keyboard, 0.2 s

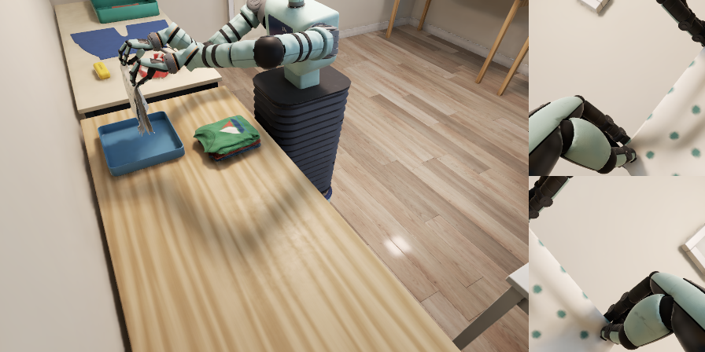R -487 532 1124, -63 70 -34, -57 -71 -41, 0, tips 10 29 105, 17 41 105, 3 43 105. L -412 532 985, -63 70 -34, 67 71 22, 0, tips 14 -29 105, 18 -42 105, 2 -41 105. Base. Camera 851, 1 69 72, 100 -1 0

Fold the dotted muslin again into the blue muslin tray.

L> x1 B 0 -8 -1.1
